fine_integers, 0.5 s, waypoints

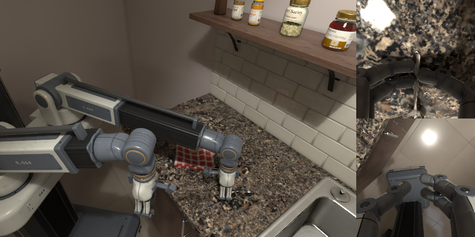R 510 -154 145, 3 1 -100, -7 -100 -1, 11, tips 0 -15 145, 12 14 147, -12 14 146. L 744 39 0, 5 1 -100, -5 100 0, 2, tips 0 11 128, 12 -9 130, -12 -8 130. Camera 646 -485 744, -14 78 -61, 98 19 2
50983,-15370,14451,-31319,1136,-448,1147,0,-1473,14541,1152,1365,14670,-1152,1404,14626,74412,3866,-23,-780,30896,73,226,0,1082,12850,1151,-920,13042,-1151,-788,13017

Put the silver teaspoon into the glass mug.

50988,-15355,14445,-31274,949,-532,1251,0,-1521,14517,1151,1396,14681,-1152,1482,14687,74376,3905,1258,-770,30904,79,0,0,888,12857,1152,-633,12887,-1151,-607,12923
